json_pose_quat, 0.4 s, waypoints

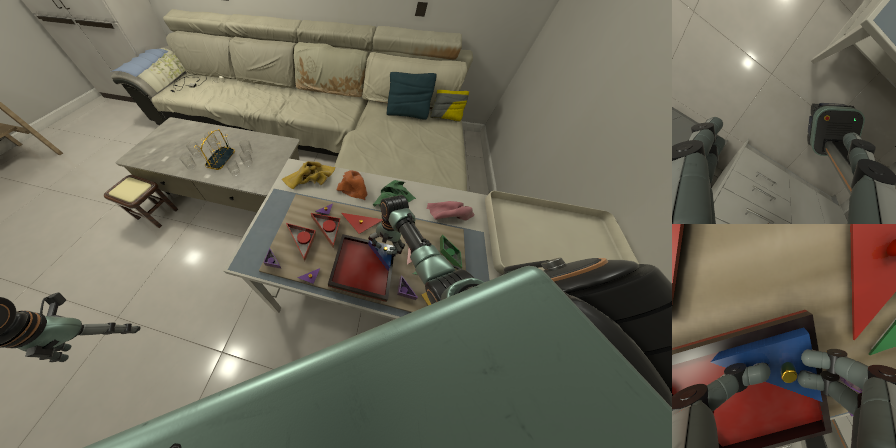R 441 -346 840, -14 2 -99, -73 -68 9, 27, tips 0 -22 128, 12 25 130, -12 21 131. L 380 492 1029, 0 0 -100, 0 -100 0, 126, tips 0 75 145, 12 -74 147, -12 -74 147. Base. Head -20 56. Camera 118 -23 1635, 53 -19 -83, -34 -94 0
{"right": {"position": [0.441, -0.346, 0.840], "rotation": [0.018, 0.913, -0.402, -0.067], "gripper": 0.027, "thumb": [0.000, -0.022, 0.128], "index": [0.012, 0.025, 0.130], "middle": [-0.012, 0.021, 0.131]}, "left": {"position": [0.380, 0.492, 1.029], "rotation": [0.001, 1.000, 0.000, -0.001], "gripper": 0.126, "thumb": [0.000, 0.075, 0.145], "index": [0.012, -0.074, 0.147], "middle": [-0.012, -0.074, 0.147]}, "base": [0.000, 0.000, 0.000], "head": [-0.349, 0.976]}

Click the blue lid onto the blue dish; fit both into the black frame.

{"right": {"position": [0.441, -0.345, 0.863], "rotation": [0.018, 0.913, -0.402, -0.069], "gripper": 0.039, "thumb": [0.000, -0.029, 0.131], "index": [0.012, 0.025, 0.131], "middle": [-0.012, 0.024, 0.131]}, "left": {"position": [0.381, 0.492, 1.029]}}
